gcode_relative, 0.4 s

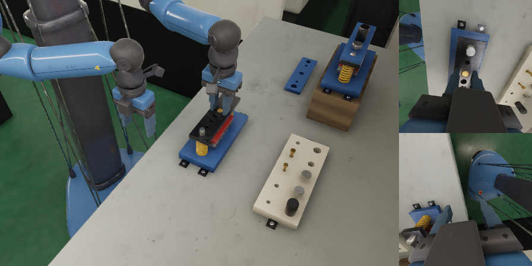R 289 -40 99, 0 0 -100, -97 -26 0, 68. L 401 160 111, 0 0 -100, 97 26 0, 28. Base. Camera 878 -406 789, -48 49 -73, 71 71 0

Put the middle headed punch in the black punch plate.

T2 G91 G1 X9.2 Y2.2 Z29.2 A0.0 B0.0 C0.0 S31.6
